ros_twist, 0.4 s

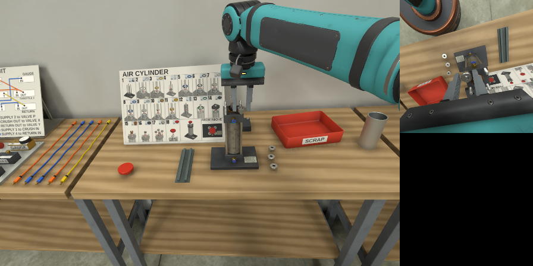R 548 123 226, 0 1 -100, 26 96 1, 28. Base. Camera -18 317 539, 83 -10 -56, -17 -98 -9

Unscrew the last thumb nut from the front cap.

twist: {linear: {x: -0.001, y: -0.007, z: 0.000}, angular: {x: 0.00, y: 0.00, z: 1.66}}
gripper: {position: 0.018}
cmd_vel: {linear: {x: 0.000, y: 0.000}, angular: {z: 0.000}}
